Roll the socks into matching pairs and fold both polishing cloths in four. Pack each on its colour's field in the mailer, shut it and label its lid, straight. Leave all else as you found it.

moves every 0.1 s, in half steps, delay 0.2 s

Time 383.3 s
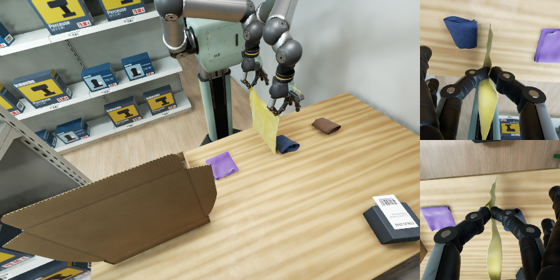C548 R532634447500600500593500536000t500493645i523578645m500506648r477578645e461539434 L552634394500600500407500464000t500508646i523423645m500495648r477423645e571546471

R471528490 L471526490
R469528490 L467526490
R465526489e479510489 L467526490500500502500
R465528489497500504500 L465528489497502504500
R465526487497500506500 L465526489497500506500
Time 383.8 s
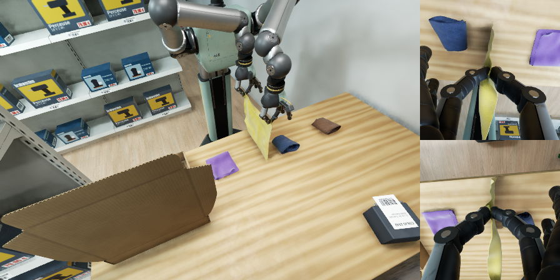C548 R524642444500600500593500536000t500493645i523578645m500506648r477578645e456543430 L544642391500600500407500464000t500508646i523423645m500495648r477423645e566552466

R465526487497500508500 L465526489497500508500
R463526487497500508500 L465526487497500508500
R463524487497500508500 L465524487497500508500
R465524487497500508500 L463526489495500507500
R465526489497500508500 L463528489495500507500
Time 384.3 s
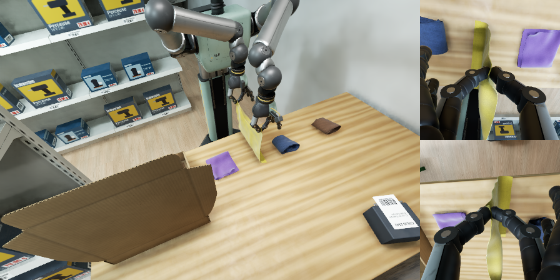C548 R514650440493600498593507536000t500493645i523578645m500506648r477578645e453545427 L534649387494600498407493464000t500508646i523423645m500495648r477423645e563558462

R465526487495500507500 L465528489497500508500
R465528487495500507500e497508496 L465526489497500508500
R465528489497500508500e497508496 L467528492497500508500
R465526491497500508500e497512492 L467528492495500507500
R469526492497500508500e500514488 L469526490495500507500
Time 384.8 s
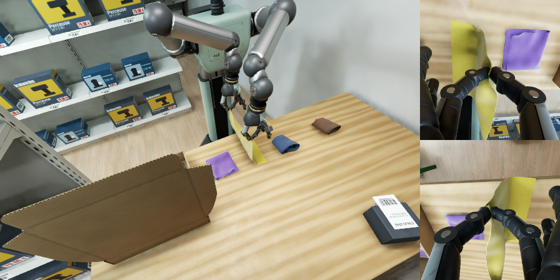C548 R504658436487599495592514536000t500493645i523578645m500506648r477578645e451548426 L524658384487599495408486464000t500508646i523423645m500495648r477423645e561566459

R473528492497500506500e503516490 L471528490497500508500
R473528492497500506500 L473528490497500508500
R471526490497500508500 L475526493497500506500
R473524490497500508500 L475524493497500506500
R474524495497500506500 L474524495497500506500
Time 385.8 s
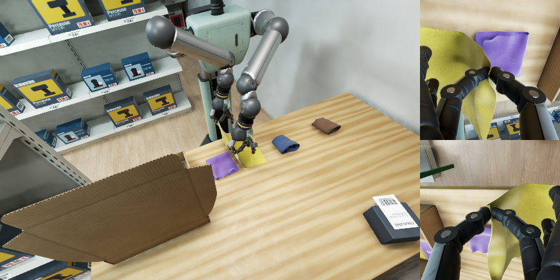C548 R489672431476597491590526535000t500494645i523578645m500506648r477578645e452555421 L509672378476597491410474465000t500507646i523423645m500495648r477423645e556578455

R498502502
L501498504500500500500
hold
hold
hold
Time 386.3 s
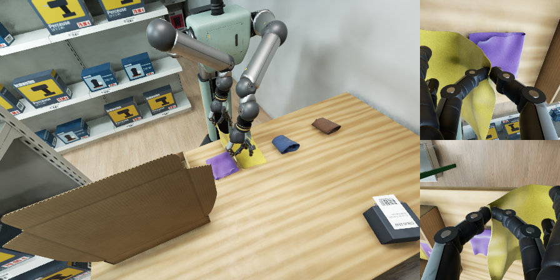C548 R487674430475596490590527535000t500494645i523578645m500506648r477578645e452557420 L508673377474596490410473465000t500507646i523423645m500495648r477423645e555581455

R504498503 L504498503
R506498503
hold
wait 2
R509484505500500498500 L511486509500500498500
R519470511503500496500 L521472513503500494500
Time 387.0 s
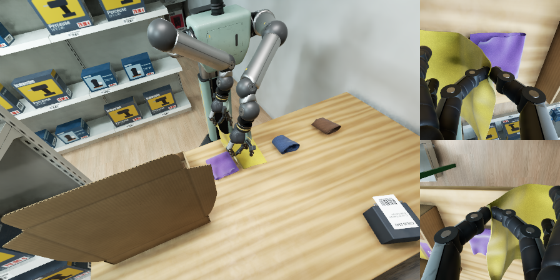C548 R488674430475596490590527535000t500494645i523578645m500506648r477578645e453557420 L508673377474596490410473465000t500507646i523423645m500495648r477423645e556581455

R524460513503500494500e492474513 L526464516503500494500
R528456516503500492500e490472515 L528464518503500492500
R530454516503500492500e488476513 L532462518503500492500
R532454516503500492500e488478513 L534460519503500490500
R534452517503500492500e490478513 L540460519503500490500
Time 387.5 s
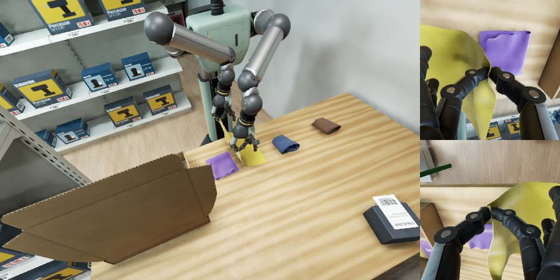C548 R493666432479597492591523535000t500494645i523578645m500506648r477578645e451552423 L513667379479597492409477465000t500507646i523423645m500495648r477423645e558575456

R538452517503500490500e492480513 L542460520505500491500
R542454518503500490500e494480511 L544460520505500491500
R544454520503500490500 L546460520503500490500
R546456520503500490500 L548460520503500490500
R546458520505500491500 L546464520505500491500
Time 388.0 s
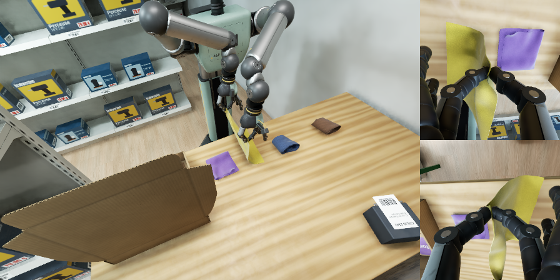C548 R504653436488599495592513536000t500494645i523578645m500506648r477578645e448545428 L525656384488599495408487464000t500507646i523423645m500495648r477423645e561563460

R546462520505500491500 L546466520505500491500
R546464520503500492500 L546468520503500490500
R548464520503500492500 L548468520503500490500
R546464522503500492500e515488512 L544470520503500492500e507488507
R540466519e516486514 L538470519e515492506
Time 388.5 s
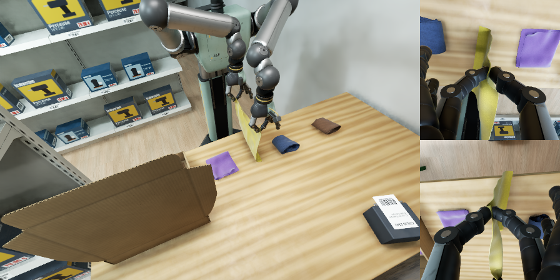C548 R517642441496600499593504536000t500493645i523578645m500506648r477578645e451542430 L538646389497600499407497464000t500507646i523423645m500495648r477423645e564555464

R536468519501500496500e521486513 L532470518e517488508
R532466514 L530468516e515486508
R527470512 L524472513e507486507
R515482508 L513484510502502498500e499494506
hold
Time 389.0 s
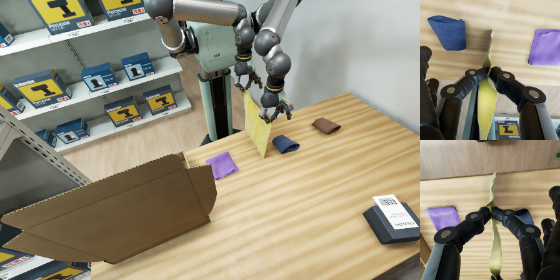C548 R527633445500600500593500536000t500493645i523578645m500506648r477578645e456538434 L547638393500600500407499464000t500508646i523423645m500495648r477423645e569550468

L498498502
hold
hold
hold
hold
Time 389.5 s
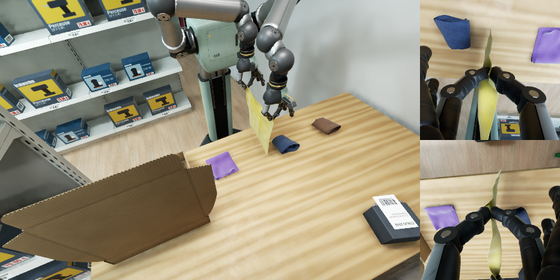C548 R528632445500600500593500536000t500493645i523578645m500506648r477578645e456537434 L548637393500600501407501464000t500508646i523423645m500495648r477423645e568550468

hold
R499500504
hold
hold
R500498502
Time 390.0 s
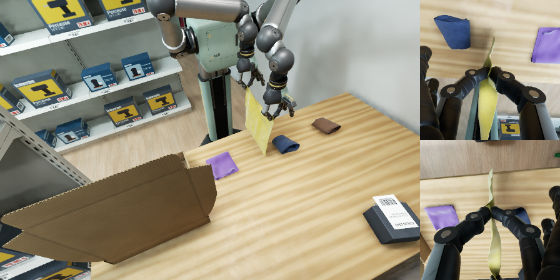C548 R528632446500600500593500536000t500493645i523578645m500506648r477578645e456537434 L548637393500600501407501464000t500508646i523423645m500495648r477423645e568550468

hold
hold
hold
hold
hold
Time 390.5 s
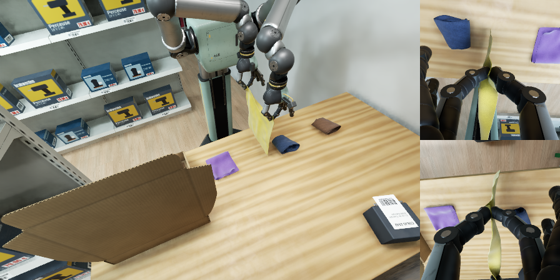C548 R528632446500600500593500536000t500493645i523578645m500506648r477578645e456537434 L548637393500600501407501464000t500508646i523423645m500495648r477423645e568550468

hold
hold
hold
hold
hold
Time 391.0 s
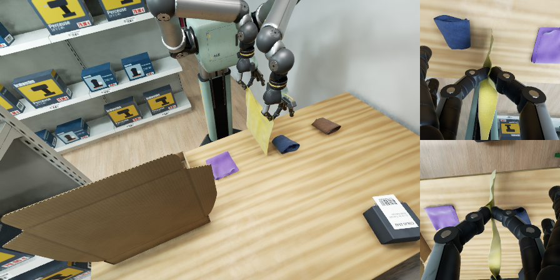C548 R528632445500600500593500536000t500493645i523578645m500506648r477578645e456537434 L548637393500600501407501464000t500508646i523423645m500495648r477423645e568550468

hold
hold
hold
hold
hold
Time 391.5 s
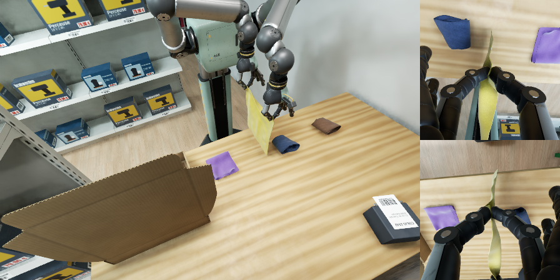C548 R528632445500600500593500536000t500493645i523578645m500506648r477578645e456537434 L548637393500600501407501464000t500508646i523423645m500495648r477423645e568550468

hold
hold
hold
hold
hold
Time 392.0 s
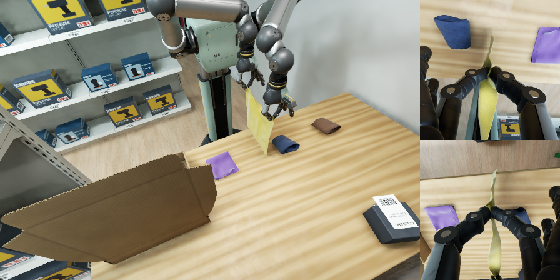C548 R528632446500600500593500536000t500493645i523578645m500506648r477578645e456537434 L548637393500600501407501464000t500508646i523423645m500495648r477423645e568550468

hold
R492508503 L494508503
R483516504 L486518502
R478522501 L480522499
R476526499 L478522499498498500500
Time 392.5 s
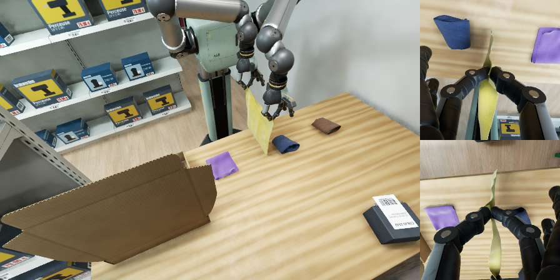C548 R527633446500600500593500536000t500493645i523578645m500506648r477578645e456538434 L548638393500600501407500464000t500508646i523423645m500495648r477423645e568550467

R476526497500500502500 L476524497498498502500
R474524495499500504500 L476524495497500504500
R473522492497500506500 L473522492497502506500
R469522492497500506500 L469522490497500506500
R467522490497500506500 L467522490497500506500
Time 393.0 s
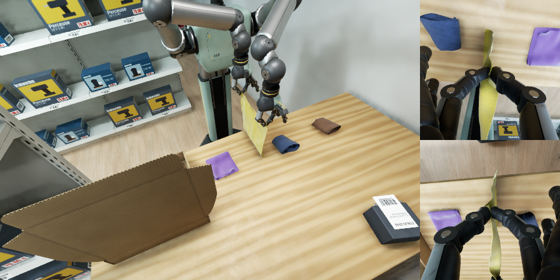C548 R520640444499600500593502536000t500493645i523578645m500506648r477578645e452541430 L541645391499600499407498464000t500507646i523423645m500495648r477423645e567555464

R465522487497500506500 L465522489497500506500
R467522490497500506500e493506495 L465522489497500506500
R467526490497500506500e495506495 L467526490497500506500
R469528490497500506500 L467526490497500506500
R469528490497500506500 L467526490497500506500
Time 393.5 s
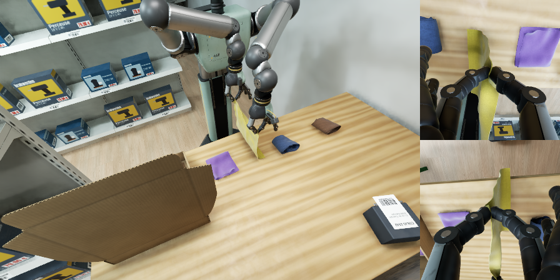C548 R512646441494600498593507536000t500493645i523578645m500506648r477578645e450543429 L532651388494600498407493464000t500507646i523423645m500495648r477423645e564560461

R469528492497500506500 L471526490497500506500
R467530492497500506500 L473528490497500506500
R469530490497500506500 L471528490497500506500
R469528488497500506500 L471530490497500506500
R471528490 L471528492497500506500
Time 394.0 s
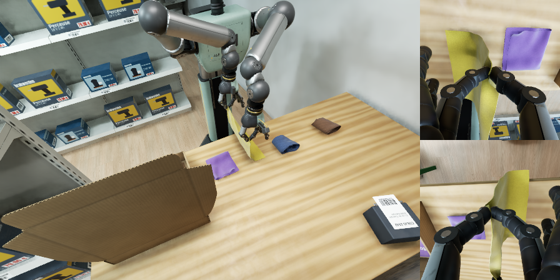C548 R502655437488599495592513536000t500493645i523578645m500506648r477578645e447547426 L523660384488599496407487464000t500507646i523423645m500495648r477423645e559569458

R471528490499500504500 L473526492497500506500
R473524490497500506500e501510494 L474524495497500504500
R475524491497500506500 L476524495497500504500
R477522493497500504500 L478524495497500504500
R480520495497500504500 L480522495497500504500
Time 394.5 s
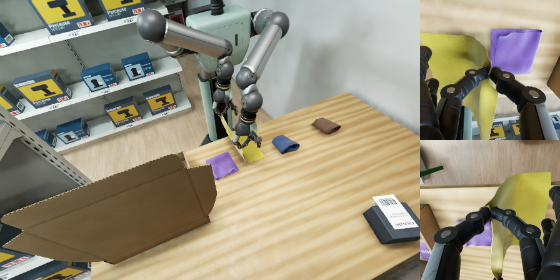C548 R493663433484598494592518536000t500494645i523578645m500506648r477578645e446551423 L514668381484599494408483465000t500507646i523423645m500495648r477423645e555576456

R482520496 L480520497497500504500
R484516496499500504500 L484516496497500504500
R490510499500500502500 L492508499
hold
hold
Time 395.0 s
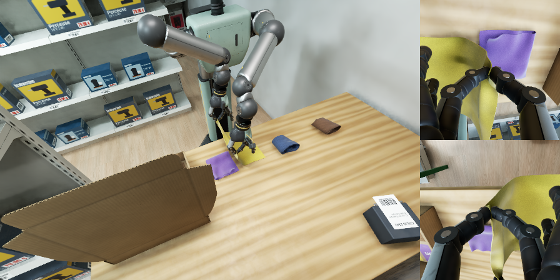C548 R488669431481598493591521535000t500494645i523578645m500506648r477578645e445554422 L509674379481598493409479465000t500507646i523423645m500495648r477423645e552581455

hold
hold
hold
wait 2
R511498506500500498500 L509500507500500498500
R521500511503500494500 L519502511503500494500
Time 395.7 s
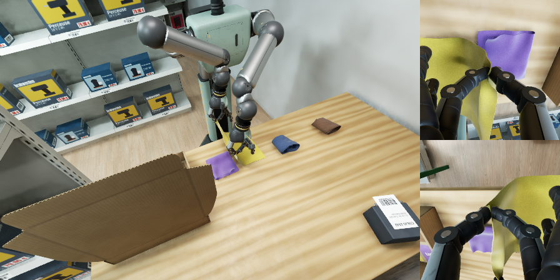C548 R488669431481598493591520536000t500494645i523578645m500506648r477578645e445554422 L509674379481598493409479465000t500507646i523423645m500495648r477423645e552581455

R526504514503500492500 L525502511503500492500
R526506514503500492500 L525504511503500492500
R528508514503500490500 L527506512503500492500
R530510514503500490500e507510495 L526506514503500492500
R532512514503500490500 L528508516503500490500
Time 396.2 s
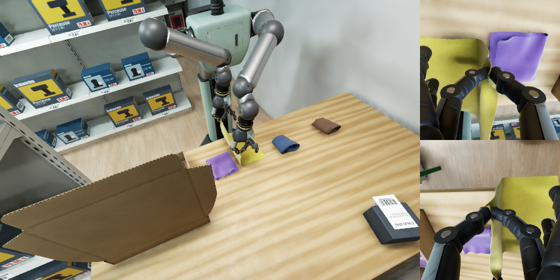C548 R495670434488599496592513536000t500494645i523578645m500506648r477578645e446557420 L515675381487599495408486464000t500507646i523423645m500495648r477423645e552580455

R534512517503500492500 L528510516503500490500e503516496
R534516517503500492500 L530512516503500492500e503520496
R532518514503500490500 L532516514503500492500e503520496
R534520515503500490500 L530518514503500490500e501522496
R532520514503500492500 L528518518503500490500
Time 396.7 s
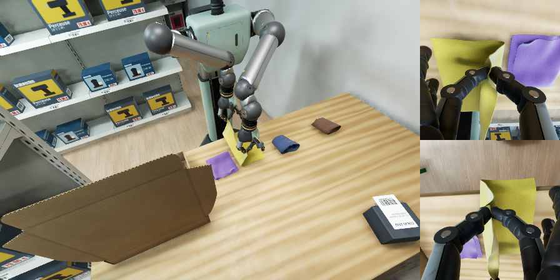C548 R504675437496600499593504536000t500493645i523578645m500506648r477578645e450560418 L523679384495600498407494464000t500507646i523423645m500495648r477423645e554582454

R532522516503500492500 L528518518503500490500
R532522516501500492500 L528518514503500490500e497524496
R530526516501500492500 L526522514503500490500
R528530514503500492500 L526524514503500492500
R525530511503500494500 L523522513503500492500
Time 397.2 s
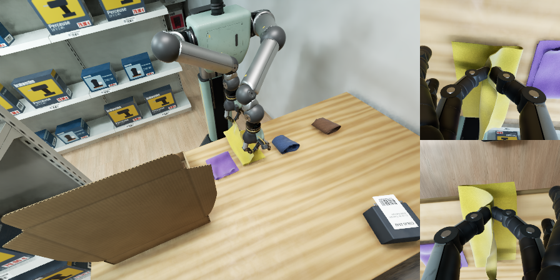C548 R512681441502600501593498536000t500493645i523578645m500506648r477578645e454566417 L530684387502600501407503464000t500508646i523423645m500495648r477423645e554585454

R523530511501500494500 L521524513503500490500
R519530511501500494500 L519526513503500492500e484536500
R513532510503500496500 L515524510503500494500
R511530508503500496500 L513524508503500494500
R511528508501500496500e510520497 L511524508
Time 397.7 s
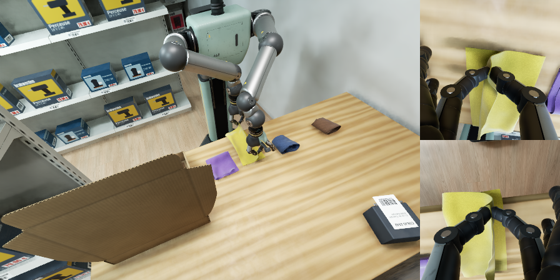C548 R518689443507600503593492536000t500493645i523578645m500506648r477578645e459574415 L536691389510599504407510464000t500508646i523423645m500495648r477423645e553591454

R509526505 L509522507501500496500
R509520505500500498500 L507518507
R503512504 L505510507
hold
hold
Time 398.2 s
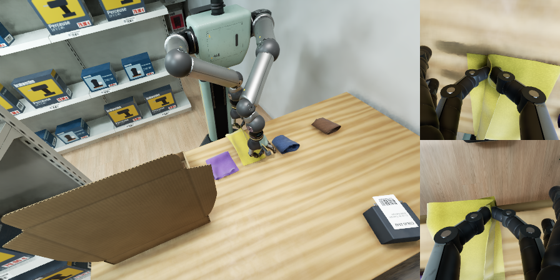C548 R520697444510599504593490536000t500493645i523578645m500506648r477578645e462580414 L538697390513599505408514464000t500508646i523423645m500495648r477423645e550597454

hold
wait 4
R504498503i500501500r500501500 L501496504500500498500t500487494i500499499m500519490r500499499
R506498503500500498500t500508496i500508496m500487493r500509496 L503496506501500496500t500490495i500491495m500514493r500491495
R503498504t500500498i500514492m500497497r500519489 L505498507501500496500t500498498i500483491m500503497r500483491
R503498504500500498500t500500499i500521487m500499499r500518489 L507498505501500496500t500498499i500483490m500501499r500483490
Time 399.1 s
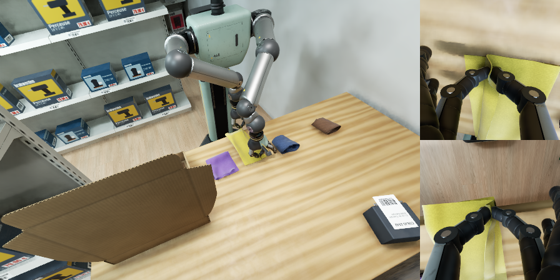C548 R521697444510599504593489536000t500493645i523579645m500506648r477579645e462580414 L538697390514599506408515464000t500508646i523422645m500495648r477422645e550597454

R505498505t500496499i500516489m500503499r500513491 L505498507t500502499i500487491m500498499r500487491e488516500
R505498505500500498500t500498500i500511491m500501499r500507494 L505496507500500498500t500500499i500490492m500501499r500490492e492516499
R505500505t500495500i500505496m500504499r500505496 L505498509500500498500t500503499i500490491m500498498r500490491e494512499
R505500505500500498500t500497500i500502498m500502500r500504496 L505498509501500496500t500501499m500500498e492510501
R506498503t500495500m500505500 L505496507t500504499i500496496m500496498r500496496e494506501
